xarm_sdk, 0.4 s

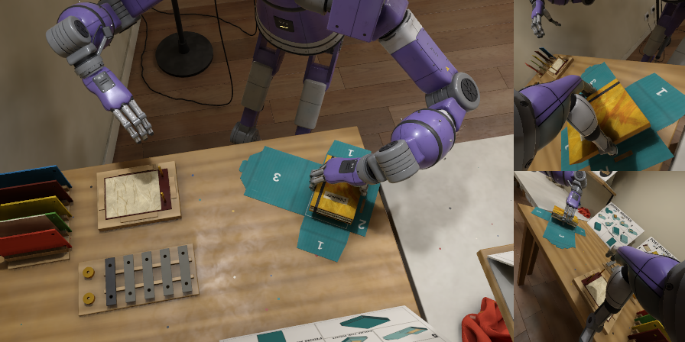R 449 -229 972, 8 17 -98, 42 89 18, 96, tips 15 -37 106, 21 130 107, 4 130 108, -13 131 105. L 373 278 876, 0 7 -100, -4 100 7, 96, tips 15 14 122, 21 -107 124, 4 -103 126, -13 -102 122. Base. Camera 917 287 1902, -43 -18 -88, -39 92 0
right.set_servo_cartesian([449.1, -229.0, 972.2, 169.5, -0.1, 154.6])
right.set_gripper_position(850)
right.move_thumb(14.7, -36.6, 105.8)
right.move_index(21.1, 129.7, 107.0)
right.move_middle(3.7, 130.5, 108.0)
right.move_ring(-12.7, 131.1, 104.6)
left.set_servo_cartesian([373.5, 278.1, 876.1, 176.3, 0.0, -177.6])
left.set_gripper_position(850)
left.move_thumb(15.1, 14.0, 121.5)
left.move_index(21.2, -107.3, 123.6)
left.move_middle(4.1, -102.7, 126.0)
left.move_ring(-12.6, -102.3, 121.7)
base.move(0.0, 0.0, 0.0)

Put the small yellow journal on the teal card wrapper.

right.set_servo_cartesian([449.1, -229.2, 972.2, 169.5, -0.1, 154.6])
right.move_thumb(14.7, -36.3, 106.1)
right.move_index(21.0, 129.3, 107.3)
right.move_middle(4.4, 130.5, 108.6)
right.move_ring(-12.6, 131.3, 104.5)
left.set_servo_cartesian([373.4, 278.0, 860.9, 175.7, -0.1, -177.7])
left.set_gripper_position(783)
left.move_thumb(13.1, -2.2, 124.6)
left.move_index(20.6, -96.7, 126.8)
left.move_middle(3.9, -95.4, 126.4)
left.move_ring(-12.0, -97.1, 122.6)
